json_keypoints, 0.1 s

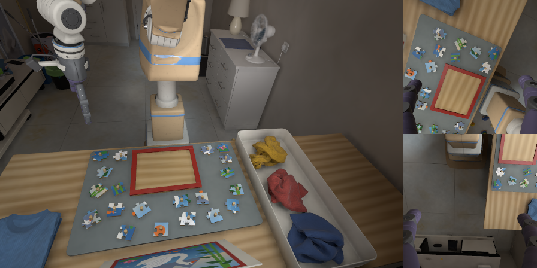R 279 54 616, 0 0 -100, 0 100 0, 126, tips 0 -74 146, 0 74 147. L 270 435 444, 14 -7 -99, 40 -91 13, 126, tips 0 75 146, 0 -74 147. Base. Camera 59 970 805, -21 -71 -68, -98 19 10
{"right": {"points": [279.4, 54.1, 735.8, 279.1, -19.1, 615.9, 279.1, 127.0, 615.7], "thumb": [0.0, -74.4, 146.1], "index": [0.0, 73.6, 146.7]}, "left": {"points": [252.9, 443.6, 562.9, 299.6, 368.6, 453.6, 240.8, 501.1, 435.3], "thumb": [0.0, 74.6, 146.0], "index": [0.0, -74.1, 146.5]}, "base": [0.0, 0.0, 0.000]}

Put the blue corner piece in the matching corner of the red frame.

{"right": {"points": [279.1, 54.1, 735.7, 279.0, -19.2, 615.8, 279.0, 126.9, 615.6]}, "left": {"points": [242.6, 476.0, 537.0, 308.3, 406.4, 434.1, 224.2, 522.4, 405.7]}, "base": [0.0, 0.2, -0.001]}
